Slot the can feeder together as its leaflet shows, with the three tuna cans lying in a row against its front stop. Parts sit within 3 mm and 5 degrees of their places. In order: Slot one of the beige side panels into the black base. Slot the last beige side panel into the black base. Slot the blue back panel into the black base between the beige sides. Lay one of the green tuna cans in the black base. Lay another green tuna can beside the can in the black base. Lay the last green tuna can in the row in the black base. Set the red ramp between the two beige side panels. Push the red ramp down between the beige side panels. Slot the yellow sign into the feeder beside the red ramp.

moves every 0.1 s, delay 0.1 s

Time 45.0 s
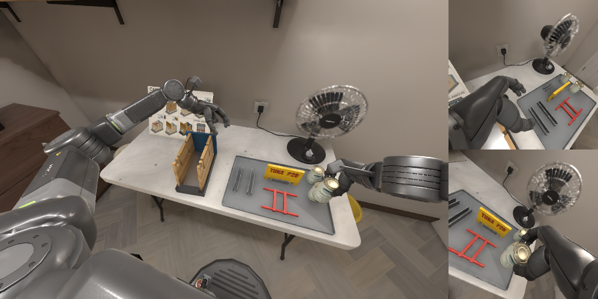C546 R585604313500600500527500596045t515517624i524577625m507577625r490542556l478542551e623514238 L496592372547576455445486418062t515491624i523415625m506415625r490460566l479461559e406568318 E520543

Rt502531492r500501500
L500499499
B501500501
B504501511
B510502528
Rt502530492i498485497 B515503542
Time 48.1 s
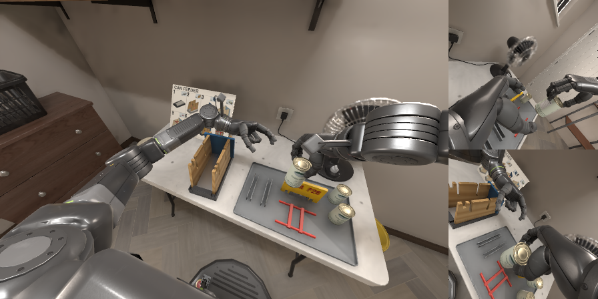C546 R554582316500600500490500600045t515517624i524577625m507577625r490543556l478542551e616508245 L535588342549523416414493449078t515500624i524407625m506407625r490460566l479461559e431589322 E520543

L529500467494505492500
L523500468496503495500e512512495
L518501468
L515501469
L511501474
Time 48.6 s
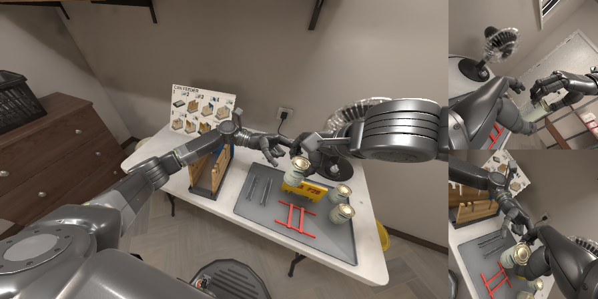C546 R553581316500600499489501599045t515517624i524577625m507577625r490543556l478542551e616508245 L549588326543507410410500457078t515500624i524407625m506407625r490460566l479461559e440598319 E520543

L508500481
L504500490
L501499496
hold
hold
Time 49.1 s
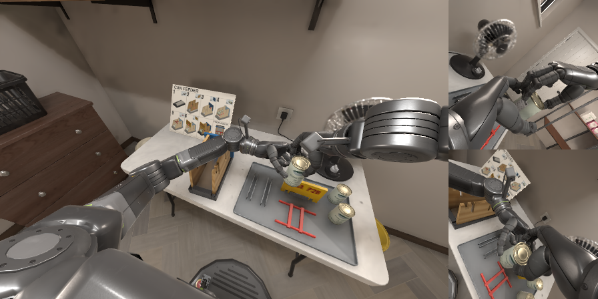C546 R553581316500600500489500599045t515517624i524577625m507577625r490543556l478542551e616508245 L553589318543507410410500457078t515500624i524407625m506407625r490460566l479461559e441600317 E520543

hold
hold
R499498499 L498499500
R498498499
hold
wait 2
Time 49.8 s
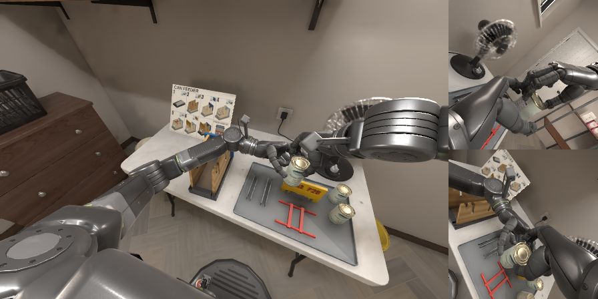C546 R553581316500600500489501599045t515517624i524577625m507577625r490543556l478542551e615508245 L553589318543507410410500457078t515500624i524407625m506407625r490460566l479461559e440600317 E520543

Lt501491500i497507500m498507500
Lt502482500i497513500m498511500
Li498513500
Li499512500m499510500
Rt503530492i497485497m500485495 Lt501492500m500508500
Lt502489500i500505500
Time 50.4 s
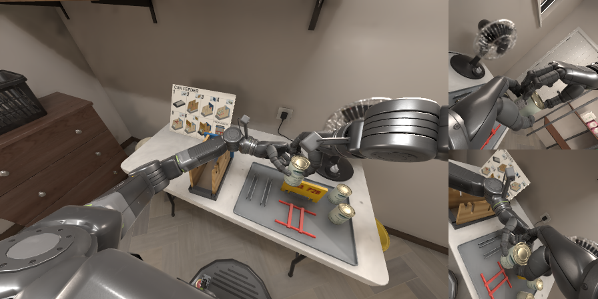C546 R553581316500600500489500599045t515517624i524577625m506577625r490543556l478542551e615508245 L553589318543507410410500457050t517486625i521421626m504420625r490460566l479461559e440600317 E520543

Lt502486499i500508499m500506500
Lt502484498i500510498m500508499
Rt504532491i498484497m500484495 Li500512498m500510499
Lt501484498i500513498m500511498
Lt500483498m500512497
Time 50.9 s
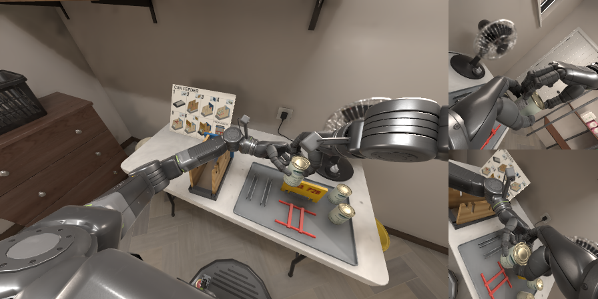C546 R553581316500600499489501599045t515517624i523577625m507577625r490543556l478542551e615508245 L553589318543507410410500457048t518486625i521423625m504423626r490460566l479461559e440600317 E520543

Lt500482498i500513498
hold
Rt502517497i499492499m500492498
R500498500t500501500i499500500m500499500 L499500498
Rt500499500i500501500m500501500
Rt500499500i500502500m500502500
R500491499t500499500i500502500m500503500 L499500499
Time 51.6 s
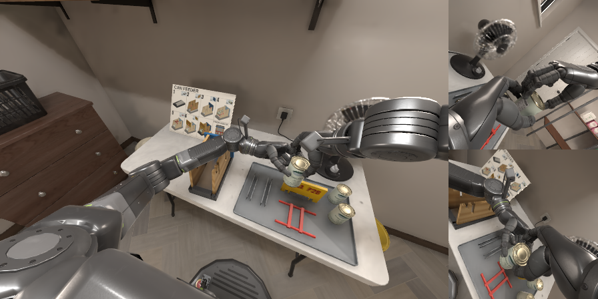C546 R553581316500600499489501599049t515514624i523579625m507578625r490543556l478542551e615508245 L553589318543507410410500457047t517487625i521425626m504425626r490460566l479461559e441600317 E520543

R501478499t500499500i500503500m500503500 L499501499
R511481497501503500500t500492500i500508500m500508500r500498503l500499503 L497501505
R529502494500507500500t500490500i500509500m500509500r500497504 L491501516
R543523492500511500500t500493500i500506500m500506500r500498506l501498506e522521481 L482501527501499502500
R548531492500512500500l500499503 L473502533505498506500
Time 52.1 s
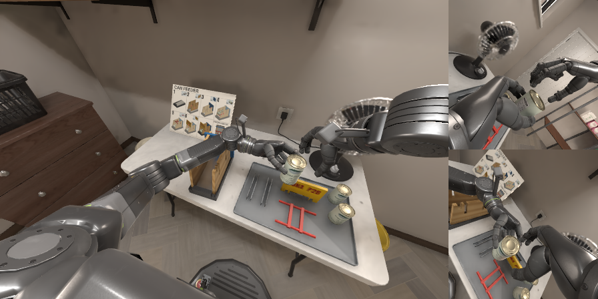C545 R561578315500600500496500600066t515506625i523587625m507587625r490540559l478541553e618507240 L550590323543507410410500457047t517487625i521425626m504425626r490460566l479461559e441600317 E520543

R547532492500512500500r500500502l500500503 L465501531509496512500
R545531492500512500500r500500502l500500502 L459500521513494518500e459465510
R544532491500512500500r500500502 L457500512515492521500e453459507
R545531492500512499500r500500502 L458500507516492522500
R546532492500512499500r500500502l501500501 L460501506516493522500
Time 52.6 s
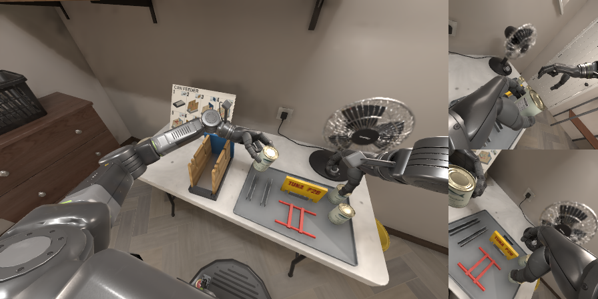C545 R585595312499600500517500599068t515505624i523588625m507588625r490540564l478540558e628520230 L532593335546536419417485446047t517487625i521425626m504425626r490460566l479461559e425587321 E520543

R546532493500512499500r500500502e512527483 L461501506516493523500
R545533493500511500500e510526484 L461501506516492523500
R543535493500511500500l500499501e506516489 L462501505516492522500
R535537493501509499500e502508499 L462501505516493522500
R523539495501506499500e500504509 L461502505517493523500
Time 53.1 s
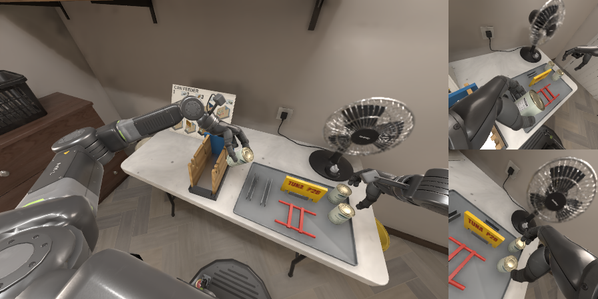C545 R607612309499600500536501593068t515505624i523588625m507588625r490540566l479539559e633531222 L512595339534572440434473430047t517487625i521425626m504425626r490460566l479461559e408569320 E520543

R511534498e498500516 L462502506516493523500
R504526499500501500500e498501515 L463503506516492522500
R501515500e499503510 L463503506516492522500
R499506500 L463503505516493523500
L466505504515493521500
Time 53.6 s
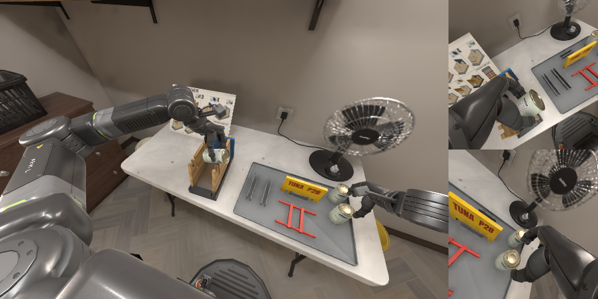C545 R612626308500600500539500592068t515505624i523588625m507588625r490540566l478539560e633533227 L492598343508594467456473414047t517487625i522425626m504425626r490460566l479461559e402559317 E520543

L472511503512494518500
L480515502508496513500
L490516501504499507500
L496512500502500503500
L499506499
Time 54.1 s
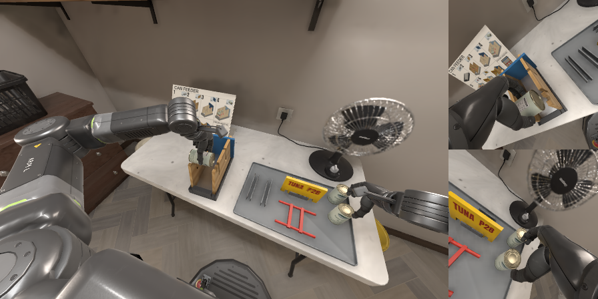C545 R612627308500600500539500592068t515505624i523588625m507588625r490540566l478539560e633533228 L481605345488598482468479408047t517488625i522425626m504425626r490460566l479461559e401558316 E520543

hold
hold
hold
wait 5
L502507501501500502500
R500500499e498497504 L503518503502500504500
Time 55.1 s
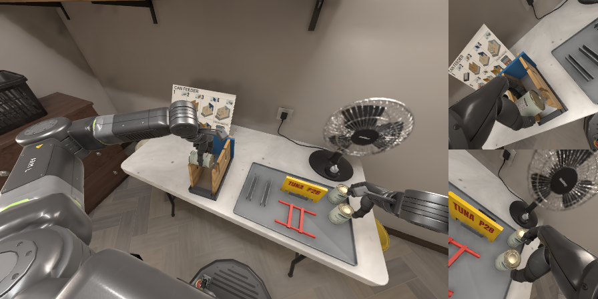C545 R612626308500600500539500592068t515505624i523588625m507588625r490540566l478539560e633533228 L481606345487598483469479407047t517488625i522425626m504425626r490460566l479461559e401559317 E520543

Re498494503 L502531503
R500501499 L500540501
R499508498e499501506 L499546499500500501500
R499516497e500505508 L500546498
R500521497e499507512 L500544498
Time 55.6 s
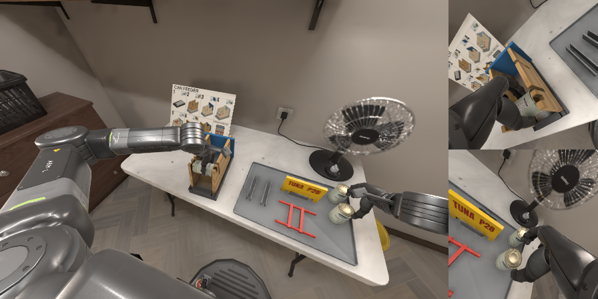C545 R612629308500600500539500592068t515505624i523588625m507588625r490540566l478539560e633532229 L481624346483597484469479407047t517488625i522425626m504425626r490460566l479461559e403566317 E520543

R500522497e498507514 L500541499
R500518498e498505513 L500532500
R499513499e498505511 L500525499
R499507499 L500517499
L499514498
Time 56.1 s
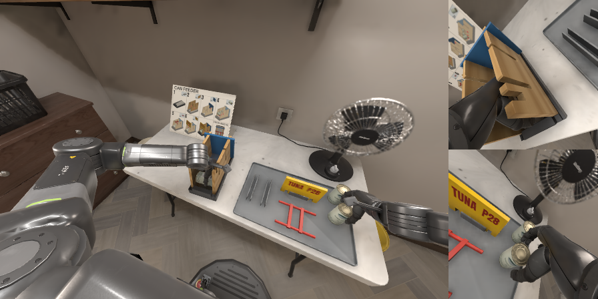C545 R612638307500600500539500592068t515505624i523588625m507588625r490540566l478539560e632535235 L482643346483597484469479407047t517488625i522425626m504425626r490460566l479461559e405573317 E520543

R500499499500501500500 L499507499
hold
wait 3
R500500500t500502500i500497500m500497500 L500498499t499495499i499500500m500499500
R500501501500500499500t500508500i500492500m500492500e497496507 L500497499t500498500i499500500m500499500
R500501501t500512500i500488500m500488500e497497507 Lt500501500i500499500e500498501
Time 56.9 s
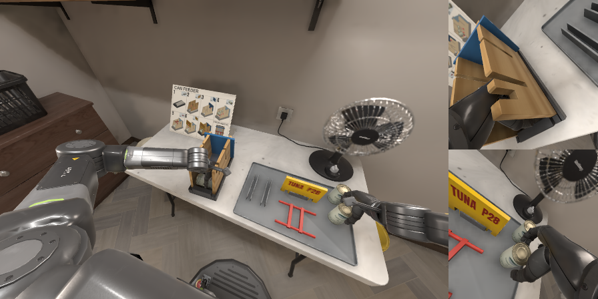C545 R612639307500600500540500592068t515505624i523588625m507588625r490540566l478539560e632536236 L481646346483597484469479407048t517488625i521425626m504425626r490460566l479461559e406575316 E520543

Rt500511500i500488500m500488500 L500497500
Rt500510500i500495500m500495500 L500489500t500502500i501499500m500499500
Rt500499500i500499500m499500500 L500482499t500502500i500498500m500498500
Rt500511498i500495499m499495498r500500499l500500499 L500476499t500505500i500493500m500493500
Rt501523496i499488498m499489497r500500497l501500497 L499473499t499504500i501492500m501491500
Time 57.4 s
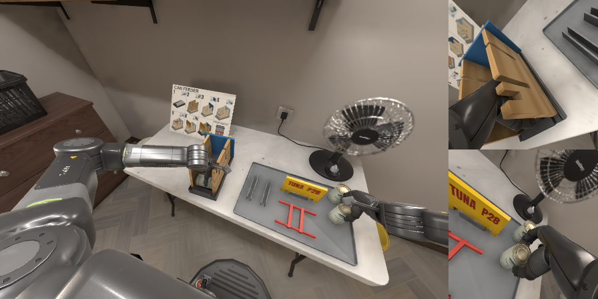C545 R612639308500600500540500592048t515514625i524578626m507577626r490540566l478539560e631535238 L482641346483597484469479407052t517490625i522423626m504423626r490460566l479461559e405573317 E520543

Rt502532493i499484497m500485496 L499465499t498502499m502493500
Rt502530493m500486496r500500497l501501497 L499458499t498499499i502497500e496481502
Rt503532491i498482496m500484495r500500497l501501497 L500453499e497479503
R500497500 L500452499e498480503
R500486500r500500497l500500498e496486500 L500455499e500483503
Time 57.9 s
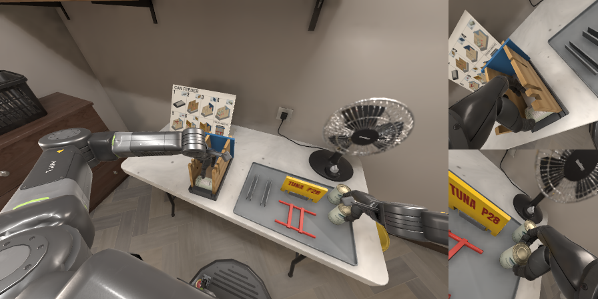C545 R613639308500600500540500592045t515516624i524576625m506576625r490540562l479540556e631535238 L481624346483597484469480407062t515492625i523415626m506415626r490460566l479461559e403566317 E520543

R499473500r500500497l500500498e494474496 L499461499e499485502
R499459500e493466489 L498472499
R498450500e491463484 L499481499
R494446500t502530493m500484496r500501498l500501498e487460485 L499490499
R488448500
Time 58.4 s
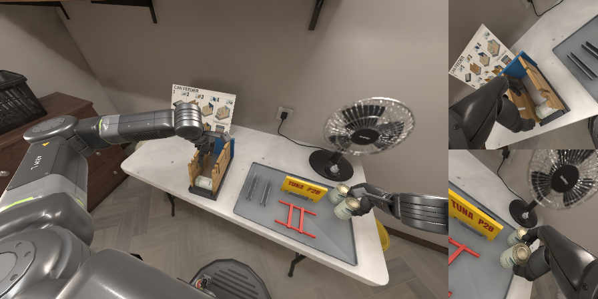C545 R612625308501600500540499592045t515516624i524576625m506576625r490540558l479540553e628523234 L481606346483597484469479407062t515492624i524415626m506414626r490460566l479461559e403559318 E520543

R482457502t502529493i498483497m500485496e484468495
R478467503t502528493i498484497m500486496r499501499l500501499e490482497
R480478503t502527494i498485497m500487496e497494498
R486485502t502526494i498486497r499502499e499499499
R492492500t502525495
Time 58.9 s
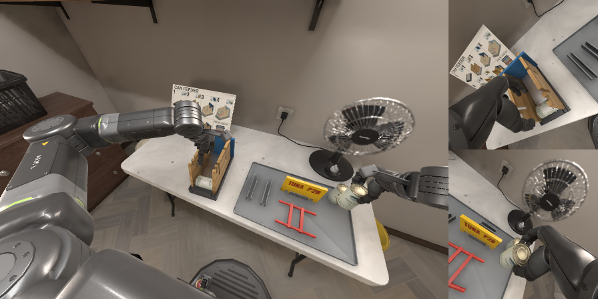C545 R604606309501600500540500592045t515515624i524576625m506575625r490541556l478541551e623510230 L481606346483597484469479407062t515492624i524415626m506414626r490460566l479461559e403559318 E520543

Rm500488497
hold
hold
Rt502528494m500487496 L500499500
Rt502529493i498485497
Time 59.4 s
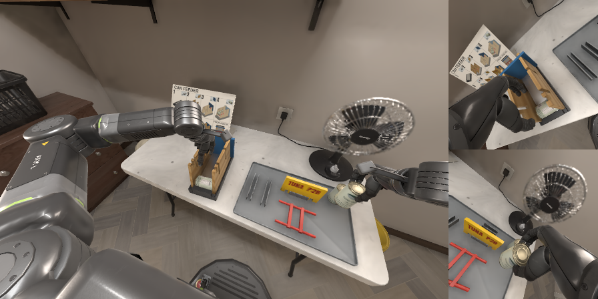C545 R602604309501600500540500592045t515515624i524576625m506575625r490543556l478542551e623510230 L481606346483597484469479407062t515492624i524415626m506414626r490460566l479461559e403559318 E520543

R500499500t502530493i498484497m500486496
hold
Rt503531493
hold
hold
R487492501500496500500t502529493e499498501 L502487499499500498500t500506500i500494500m501494500
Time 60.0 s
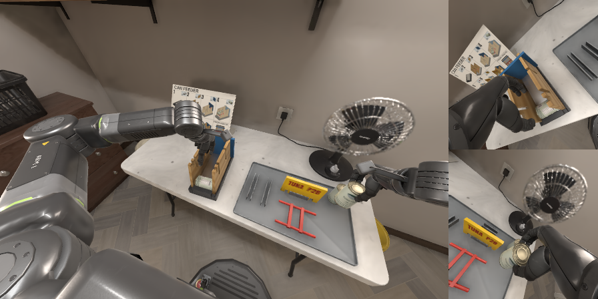C545 R602604309501600500540500592045t515515624i524576625m507575625r490543556l478542551e623510230 L481606346483597484469479407062t515492624i524415626m506414626r490460566l479461559e403559318 E520543

R473486504500492500500e499499503 L506476498497501496500t500508500i500492500m501492500
R460479506500488500500e498499505 L516474498492504489500
R452476507500485500500e496498509 L526482496487507482500
R449473508500484500500t502528494i498485497m499487496e496500511 L533488496485508478500
R448473507500484501500e497502513 L535492495484508477500
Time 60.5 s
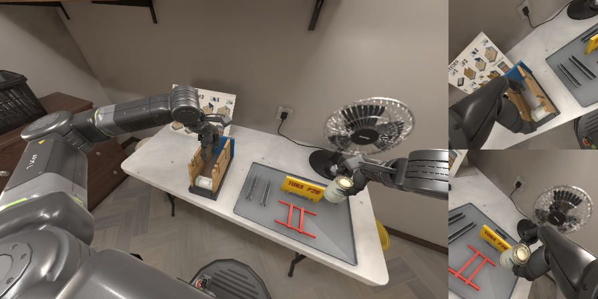C545 R588597312501600500526500597045t515515624i524576625m507575625r490543556l478542551e622509233 L488598345495597474461475411077t515499625i524407626m507407626r490460566l479461559e404557319 E520543

R448474506500484501500e493499517 L535493495483507477500
R450475507500484500500e491497520 L535493495483507477500
R453477506500486501500e491499520 L535493495484507476500
R460480505500488501500e493503519 L535494495484507476500
R470484504500491501500e494501514 L535494495484507476500
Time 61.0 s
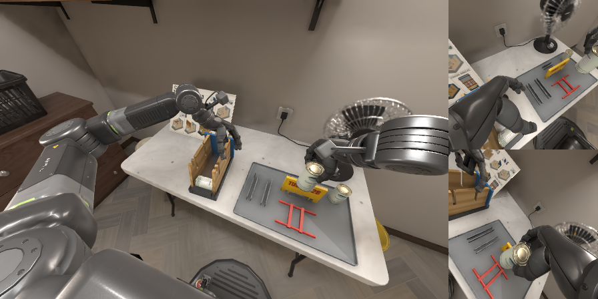C545 R563585315501600500499500600045t515515624i524576625m506575625r490543556l478542551e618509241 L507594342526581447439471426078t515500624i524407626m507407626r490460566l479461559e407563320 E520543

R481489503500494501500e494499510 L536495494484508477500
R490494501 L537495494484508477500
L537495494484507477500
R500498498 L537496494483507477500
L537496493483507477500
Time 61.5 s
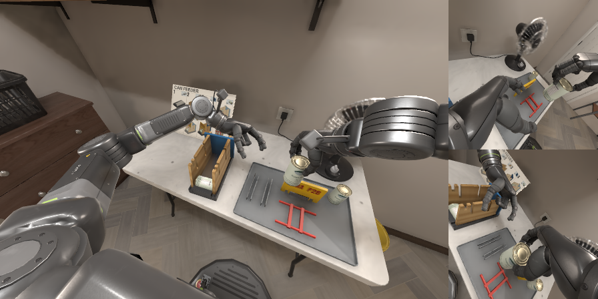C546 R553581317500600499490501599045t515515624i524576625m506575625r490543556l478542551e616508246 L526590339543548424420481443078t515500624i524407626m507407626r490460566l479461559e419578322 E520543

L537496489485507478500
R500499499500499500500 L536497485487506481500
L533498479490505486500
L527499474493503491500
L521500470496501495500e509512494
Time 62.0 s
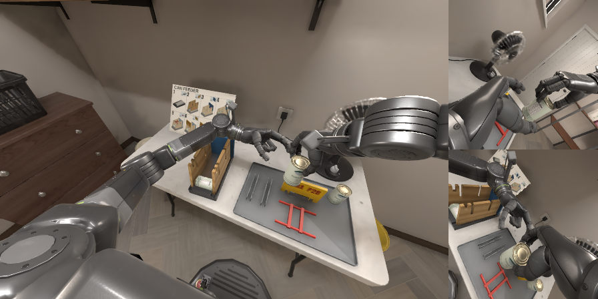C546 R553581317500600499489501599045t515515624i524576625m506575625r490543556l478542551e616508246 L544588332544512411410498456078t515500624i524407626m507407626r490460566l479461559e438595320 E520543

L516501469
L511501474
L507500481
L504500490
L501499496
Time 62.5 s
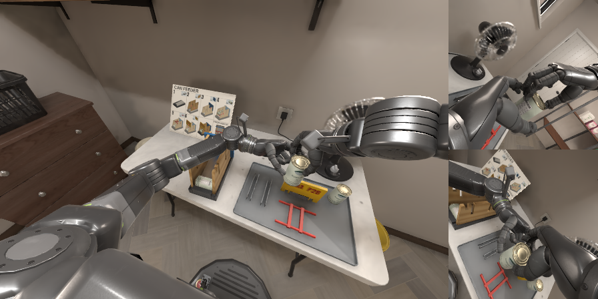C545 R553581317500600499489501599045t515515624i524576625m506575625r490543556l478542551e616508246 L552588320543507410410500457078t515500624i524407626m507407626r490460566l479461559e440599318 E520543

hold
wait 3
L499499499
R499498498
hold
hold
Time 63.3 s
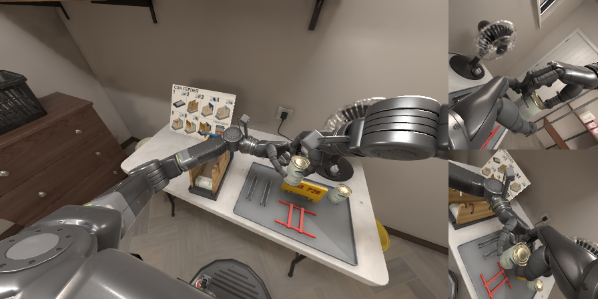C546 R553581317500600499489501599045t515515624i524576625m506575625r490543556l478542551e616508246 L553588319543507410410500457078t515500624i524407626m507407626r490460566l479461559e440599318 E520543

hold
Lt502485500i497513500m497512499
Lt502482500m497512500
Li498513500m498511500
L499499499t501493500i500508500m500509500
Lt502491500
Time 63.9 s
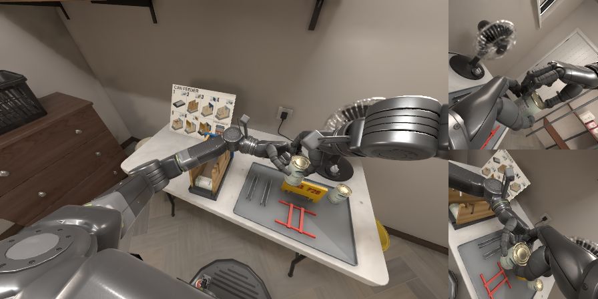C545 R553581317500600499489500599045t515515624i524576625m506575625r490543556l478542551e616508246 L553588319543507410410500457051t517486625i521421626m504419626r490460566l479461559e440599318 E520543

Lt502488498i500506499
Lt502487498i500507498m500506499
Lt501486498i500508498m500508498
Lt501484498i500511498m500511498
Lt500481498i499511499m500511498
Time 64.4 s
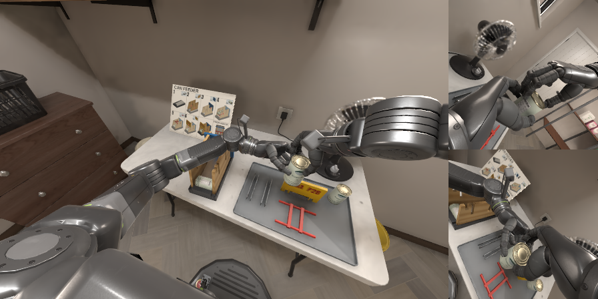C545 R553581317500600500489500599045t515515624i524576625m506575625r490543556l478542551e616508245 L553588319543507410410500457048t518485625i521423625m504423625r490460566l479461559e440599318 E520543

Lt500479497m500511498
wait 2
Rt501515498i498492499m501493498 L499500499
Rt499500500i500499500m500499500
Rt500499500i500501500m500501500
R500496499t500499500i500502500m500502500
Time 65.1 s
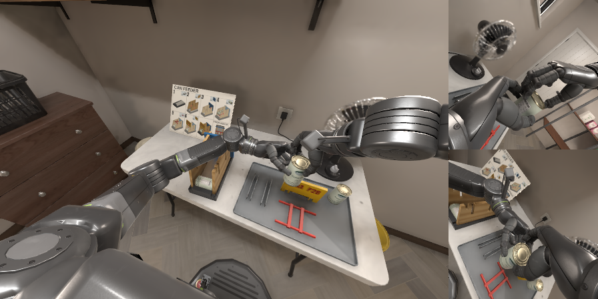C545 R553581317500600499489501599047t515514625i524576626m506575625r490543556l478542551e616508246 L553588319543507410410500457047t517486625i520424626m503424626r490460566l479461559e440599318 E520543

R500484499t500499500i500502500m500502500 L499501499
R504476500500501500500t500498500i500503500m500503500 L498501501
R519487502501505499500t500493500i500508500m500508500r500500503l500499503 L494501510
R536508504500508500500t500492500i500510500m500510500r500499504 L488501522501500501500
R546522506500510500500r500498507l501498506e519521488 L479502533503499504500
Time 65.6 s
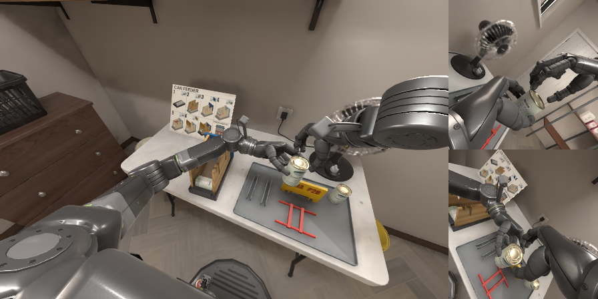C545 R556575317500600500491500600055t515511625i524581626m506580626r490543556l478541551e617507242 L552589320543507410410500457047t517486625i520424626m503424626r490460566l479461559e440599318 E520543

R548527507500511500500t500498500l500499503e518523490 L471502536507497509500
R547529507500511499500r500500504e516521491 L464502531511494515500
R546529506501511499500r500500502l500500502e514521492 L460500523514493519500
R545528506501510499500r500500502e513520492 L460500517516493522500
R545527506500510500500e511520494 L462500515517492522500
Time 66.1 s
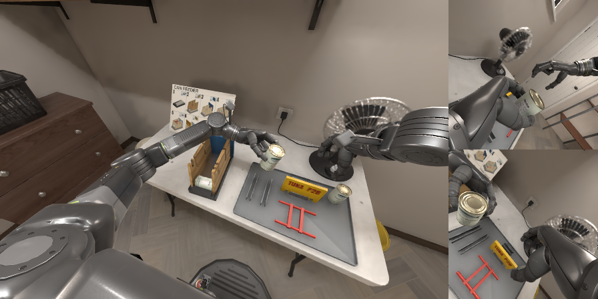C546 R580588321500600500510500600068t515505625i524589626m506588626r490541564l478540556e625517236 L537592336546527416414490450047t517486625i520424626m503424626r490460566l479461559e429588321 E520543

R546527506500511500500r500500502l501500502 L463501514517492522500
R546526507501511500500e505511498 L464501514516492523500
R546526507501510499500e502506501 L465501513516492523500
R546528506500510499500e501506504 L464501513516492523500
R543531505500510499500e499505509 L465502512516493522500
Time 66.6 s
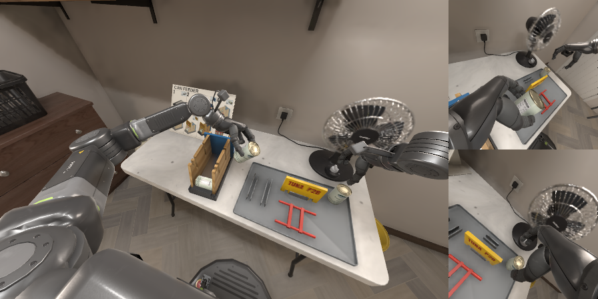C545 R604603325500600500528500596068t515505625i524589626m506588626r490541566l479539559e629525235 L518594344538566435430475433047t517486625i520424626m503424626r490460566l479461559e413570322 E520543

R540533505501509500500e500509510 L465503513516493523500
R528535504501507500500e500512513 L466503514516493523500
R517536502e498511516 L465503514517492523500
R507529500500502499500e498509513 L466502513517492522500
R501519499e499510510 L466504512516493522500
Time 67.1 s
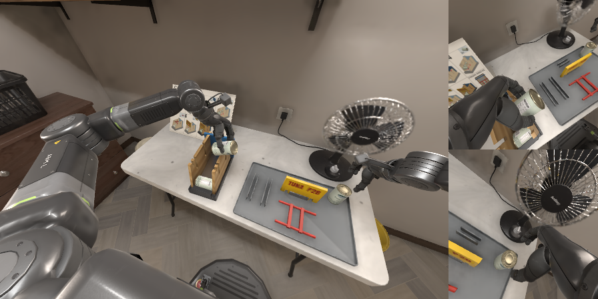C545 R621620328500600500540500592068t515505625i524589626m506588626r490541566l479539559e628529241 L499597352513591462451472417047t517486625i520424626m503424626r490460566l479461559e408559321 E520543

R499508499 L471508510514494519500
R499502499 L477513508511495516500
L486516505506497510500
L494515502503499505500
L498509500
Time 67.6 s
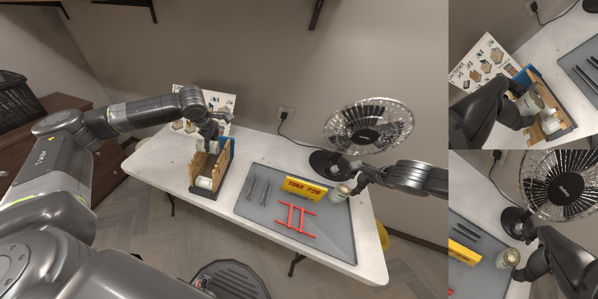C545 R621626327500600500541500591068t515505625i524589626m506588626r490541566l479539559e628532243 L486603358488598482468479408047t517486625i520424626m503424626r490460566l479461559e407557321 E520543

L500502499500500500500
hold
hold
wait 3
L500498499
hold
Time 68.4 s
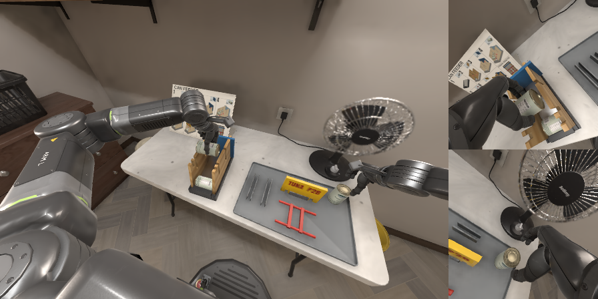C546 R621626327500600500541500591068t515505625i524589626m506588626r490541566l479539559e628532243 L485605359487598483468479408047t517486625i520424626m503424626r490460566l479461559e407558321 E520543

hold
R500500499 L501506500501501503500
L501516501502502505500
L501531500
R500501500 L500540500501501501500e503513500
R499509499 L499545499
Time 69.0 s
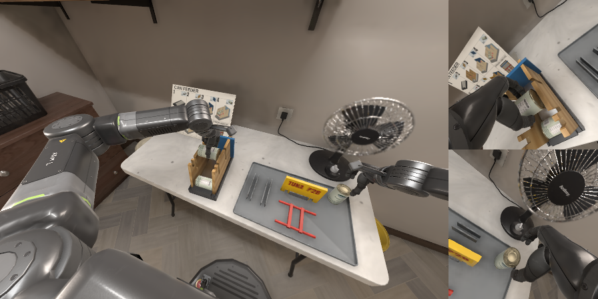C546 R622626327500600500541500591068t515505625i524589626m506588626r490541566l479539559e628532243 L486614359482597484467479408047t517486625i520424626m503424626r490460566l479461559e409560322 E520543

R499517499500499500500 L499545499
R500522499e498509510 L499543499
R501522500e492501518 L499539499
R500519499e489496521 L500531499
R500514499e490495517 L499524499
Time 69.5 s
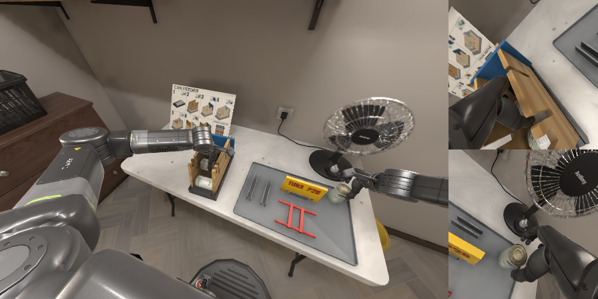C546 R622636328500600500540500592068t515505625i524589626m506588626r490541566l479539559e627535247 L485636359482597485467479408047t517486625i520424626m503424626r490460566l479461559e410569321 E520543

Re494497510 L499517499
L499514498
R499499499 L500507498
L500502499
hold
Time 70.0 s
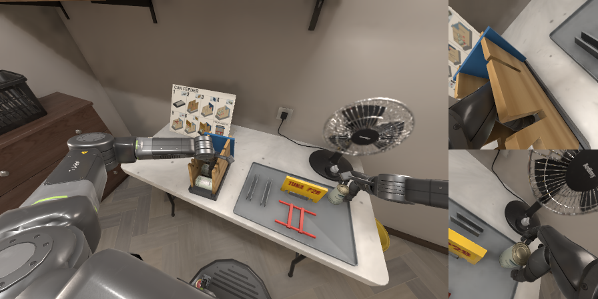C545 R622639328500600500540500592068t515505625i524589626m506588626r490541566l479539559e625534252 L485644359482597485467480408047t517486625i520424626m503424626r490460566l479461559e411573321 E520543

hold
R500499499
hold
L500499500
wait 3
R499499500t500504500i500495500m500494500 L499499500t499498500i500501500m500501500
R498500501500500501500t500510500i500490500m500489500e497499505 L499498500t499500500i500501500m500501500
Rt500511500i500489500m500488500e497499505 Lt500501500i500499500m500499500
Rt500510500i500489500m500490500 L500497500t500501500i500498500m500498500
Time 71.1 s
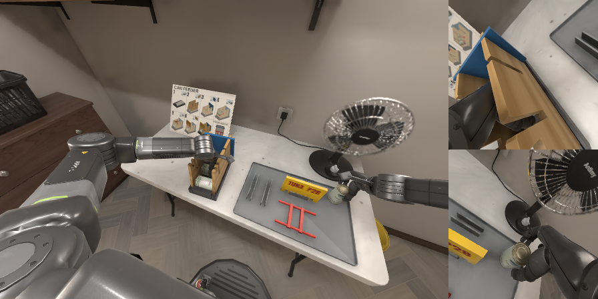C545 R621639328500600500540500592059t515509625i524584626m506583626r490541566l479539559e624534253 L485644359482597485467480408049t517487625i520423626m503423626r490460566l479461559e411573321 E520543

Rt500508500i500495500 L500490499t500501500i500497500m500498500
Rt500499500i500499500m500499500 L500481499t500502500i500497500m500497500
Rt501511498i499495499m500494498r500500498l500500499 L499476499t499505500i501494500m501492500
Rt502523495i498488498m500488496r500500497l500500497 L500472499t499504499i502495500m502493499
Rt503532492i498484497m500484495 L500466499t498502499i503496500
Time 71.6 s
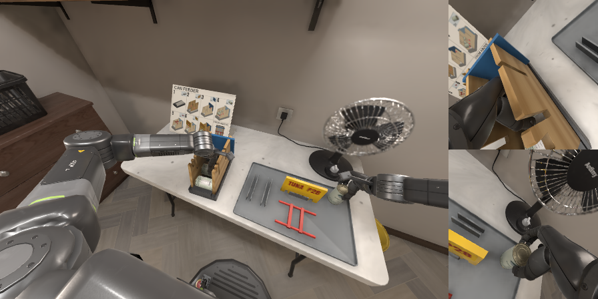C545 R621639328499600500540500592048t515514625i524577626m506577626r490541566l479539559e624534253 L485639359482597485467480408056t517490625i520419626m504419626r490460566l479461559e411571321 E520543

Rr500500497 L500459499m502499499
Rt502532491i498482496m500482494r500500497l501501498 L500453500e498479503
R500496499l501501498 L500452499e499478503
R500486499t502532492r500500497l501501498 L500456499e500481503
R500472500 L499463498
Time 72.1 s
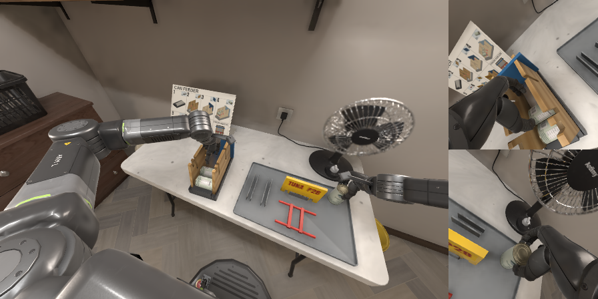C545 R621639328499600500540500592045t515516624i524576626m506576625r490541561l479540555e624533253 L486618359483597485467480408062t515492624i523415626m506415625r490460566l479461559e409562322 E520543

R500458500t502531492i498483496m500483495r500501497l500500498e496471489 L499473499
R499448499t502529493i499485497m500484496l500500498e500471479 L499481500
R495445498t502527494i499486497m500485496r500501497e503476474 L499490499
R490449497t502526494m499486496l500501498e500477477
R483458495t502525495i498487498r500501498e500484481 L500499499
